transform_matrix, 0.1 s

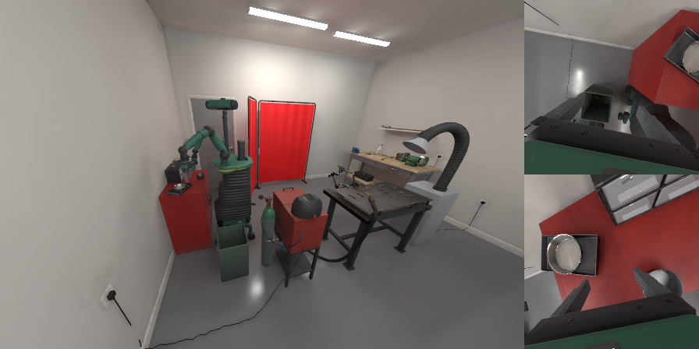R 479 -42 153, 23 17 -96, -5 -98 -19, 94. L 391 495 288, 0 0 -100, 0 -100 0, 110. Base. Camera 16 1813 850, -22 -90 -39, -97 23 2
right matrix: 0.972 -0.054 0.228 0.479 -0.095 -0.980 0.174 -0.042 0.214 -0.190 -0.958 0.153; gripper: 0.094
left matrix: 1.000 0.000 -0.002 0.391 0.000 -1.000 -0.003 0.495 -0.002 0.003 -1.000 0.288; gripper: 0.110
base: 0.000 0.000 0.000

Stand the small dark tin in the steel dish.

right matrix: 0.970 0.002 0.242 0.457 -0.032 -0.990 0.137 -0.066 0.240 -0.140 -0.961 0.152; gripper: 0.105
left matrix: 1.000 0.000 -0.002 0.391 0.000 -1.000 -0.002 0.495 -0.002 0.002 -1.000 0.288
